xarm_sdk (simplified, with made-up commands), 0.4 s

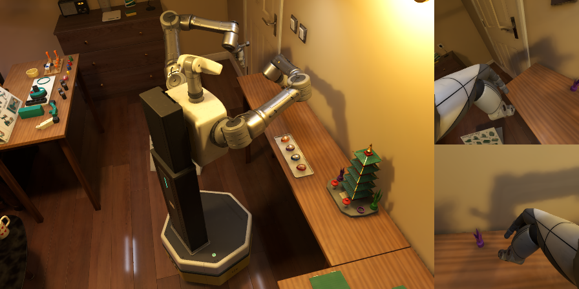R 730 114 860, 32 37 -87, 69 -72 -5, 18, tips 15 27 134, 17 74 135, 7 47 80, -11 43 71. L 565 321 1001, 20 -16 -97, -62 -79 0, 18, tips 15 -27 134, 17 -75 135, 7 -47 80, -11 -43 71. Base. Camera -511 -1066 1995, 38 63 -68, 81 -58 -8
right.set_servo_cartesian([730.3, 113.8, 860.3, -176.7, -29.2, 41.9])
right.set_gripper_position(145)
right.move_thumb(14.6, 26.6, 134.3)
right.move_index(16.7, 74.2, 135.5)
right.move_middle(6.6, 46.7, 79.8)
right.move_ring(-10.6, 43.3, 71.4)
left.set_servo_cartesian([564.9, 321.4, 1001.4, -179.9, -15.0, -38.3])
left.set_gripper_position(151)
left.move_thumb(14.6, -26.6, 134.2)
left.move_index(16.5, -75.3, 135.2)
left.move_middle(7.0, -47.0, 80.2)
left.move_ring(-10.5, -43.2, 71.0)
base.move(0.0, 0.0, 0.0)

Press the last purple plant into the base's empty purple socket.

right.set_servo_cartesian([761.5, 140.2, 845.8, -179.4, -30.0, 43.5])
right.move_thumb(14.8, 25.9, 133.7)
right.move_index(16.6, 74.8, 135.2)
right.move_middle(6.5, 46.7, 79.8)
right.move_ring(-10.6, 43.3, 71.5)
left.set_servo_cartesian([564.8, 321.3, 1001.5, -179.9, -15.0, -38.3])
left.set_gripper_position(149)
left.move_thumb(14.8, -25.9, 133.6)
left.move_index(16.5, -75.1, 135.2)
left.move_middle(6.2, -47.5, 80.6)
left.move_ring(-10.6, -43.1, 71.1)
base.move(-0.1, -0.2, 0.0)
